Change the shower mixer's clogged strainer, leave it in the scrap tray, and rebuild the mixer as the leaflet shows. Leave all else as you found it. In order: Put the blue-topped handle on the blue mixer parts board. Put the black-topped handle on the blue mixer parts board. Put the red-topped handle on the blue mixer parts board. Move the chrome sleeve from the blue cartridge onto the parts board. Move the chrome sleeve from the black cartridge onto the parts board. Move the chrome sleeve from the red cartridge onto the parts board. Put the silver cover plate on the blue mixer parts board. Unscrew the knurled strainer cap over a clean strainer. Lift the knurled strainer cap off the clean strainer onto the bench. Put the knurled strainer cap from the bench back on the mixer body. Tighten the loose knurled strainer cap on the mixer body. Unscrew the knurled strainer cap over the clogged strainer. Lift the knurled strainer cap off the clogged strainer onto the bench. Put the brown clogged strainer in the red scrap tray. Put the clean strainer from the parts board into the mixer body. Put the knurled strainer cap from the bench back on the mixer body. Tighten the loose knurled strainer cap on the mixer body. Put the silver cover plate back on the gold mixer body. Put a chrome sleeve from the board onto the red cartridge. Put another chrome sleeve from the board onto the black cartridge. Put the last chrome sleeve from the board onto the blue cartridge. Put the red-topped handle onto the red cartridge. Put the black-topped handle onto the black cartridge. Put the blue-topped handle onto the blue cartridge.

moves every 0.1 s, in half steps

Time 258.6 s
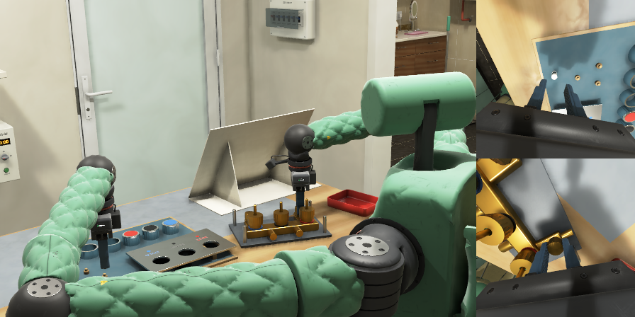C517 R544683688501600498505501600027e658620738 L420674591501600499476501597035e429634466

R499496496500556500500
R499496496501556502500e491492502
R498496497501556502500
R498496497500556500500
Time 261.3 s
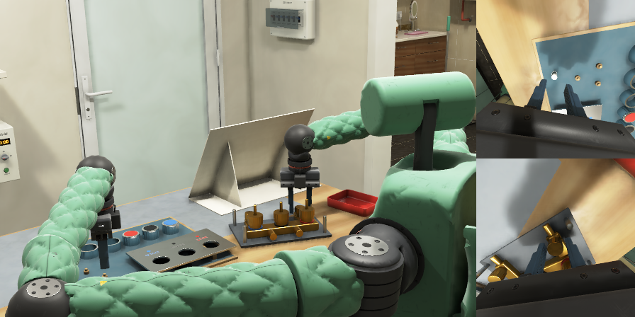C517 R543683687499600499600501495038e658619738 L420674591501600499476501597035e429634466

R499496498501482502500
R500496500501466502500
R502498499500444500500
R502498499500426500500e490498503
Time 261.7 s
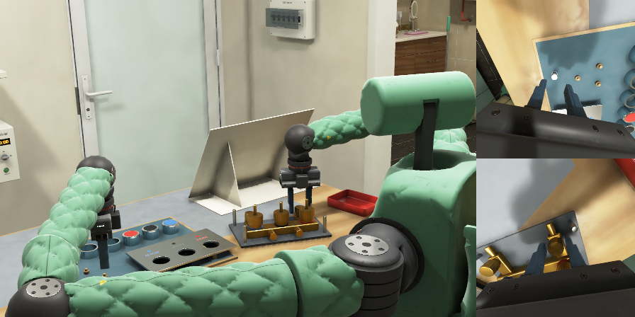C517 R543683687498600499598502518038e658619738 L420674591501600499476501597035e429633466

R500498497500410500500
R500498497500402500500
R503498498500398500500e490502503
R502496499500396500500
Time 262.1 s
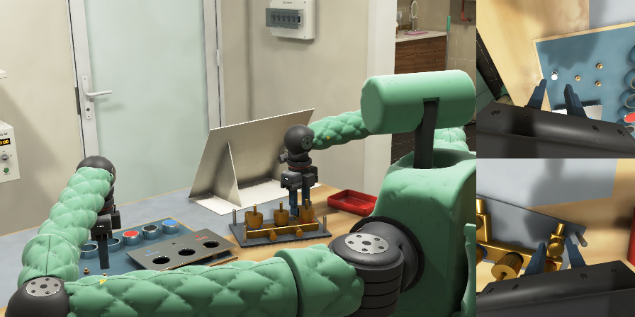C517 R543684687500600498565502576038e658619738 L420674591501600499476502597035e429633466

R502496496500398500500
R502498496500398500500e491502502
R502496499501398502500
R502496499501398502500
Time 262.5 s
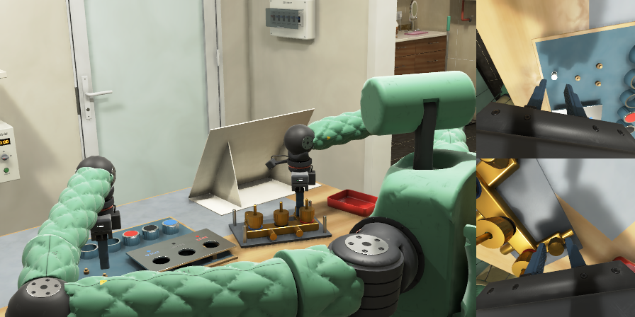C517 R544683688501600498496502600038e658620738 L420675591502600499476502597035e429634466

R502496499500398500500e490498503
R500498497500396500500
R499496498500398500500
R502498499500398500500e490502503
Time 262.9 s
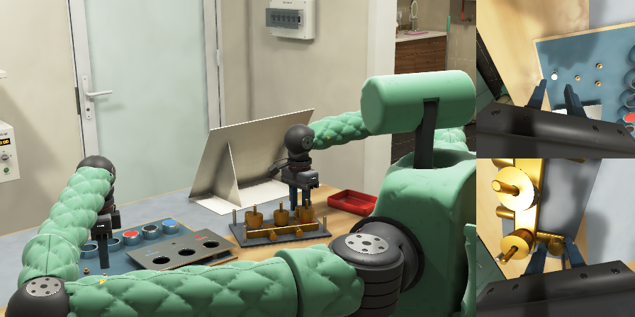C517 R543683689502600500430501571038e658621739 L420674591501600499476501597035e429633466

R502498499500398500500
R502496496500398500500
R502498496500398500500e488500501
R500496497500398500500
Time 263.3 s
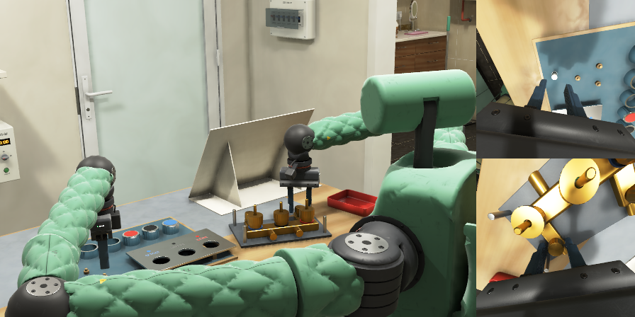C517 R542683689502600501400502505038e658622739 L420674591501600499476501597035e429633466

R500496500500398500500
R500496500500398500500e490500503
R502498499500400500500
R500498497500396500500
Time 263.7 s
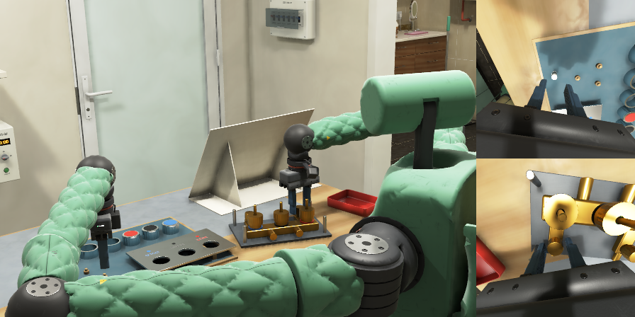C517 R541683689500600502423501437038e658622739 L420674591501600499476501597035e429633466

R500498497500396500500e490500503
R502498499500398500500
R502496499500406500500
R503498498500414500500e490500503
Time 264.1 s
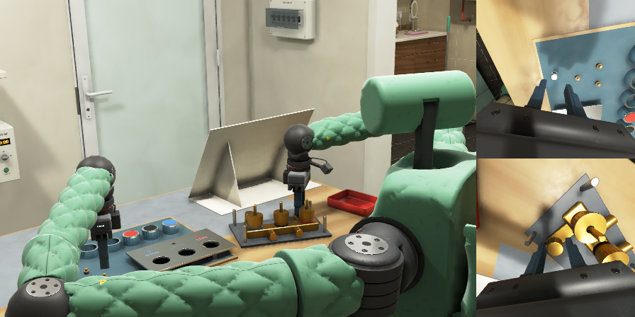C517 R541683688499600501484501401038e658623739 L420674591501600499476501597035e429633466

R502496499501432502500
R502496499501452502500
R502498496500474500500
R500498497
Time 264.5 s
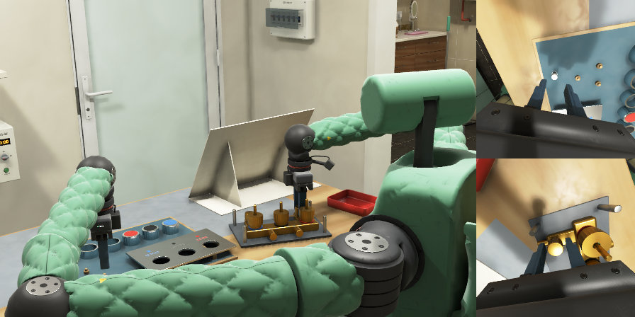C517 R541683687499600501521501402038e658623739 L420674591501600499476501597035e429633466

hold
R502496499502500499495
hold
hold
